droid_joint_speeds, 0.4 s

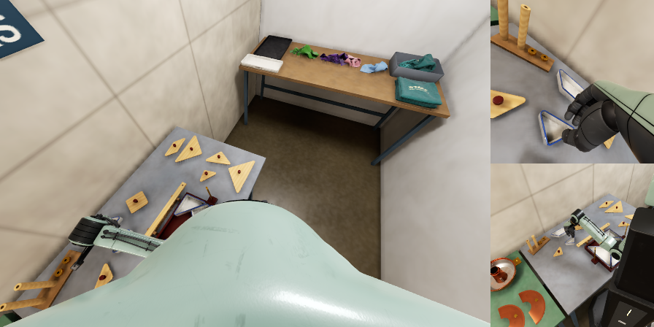R joints -76 16 99 -6 -88 9, 217 547 901, -5 -15 -99, 42 90 -15, 17, tips 20 38 149, 31 75 150, 8 74 150, -13 48 80. Torso joints 699. Base. Camera 99 0 1666, 54 -1 -84, -1 -100 0

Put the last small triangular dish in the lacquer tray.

[-0.02, 0.06, -0.25, 0.06, 0.20, -0.11, 0.85, 0.000, 0.000, 0.000, 0.000, 0.000, 0.000, 0.000, 0.000, 0.000, 0.000, 0.000, 0.000, 0.000, 0.000, 0.000, 0.000]
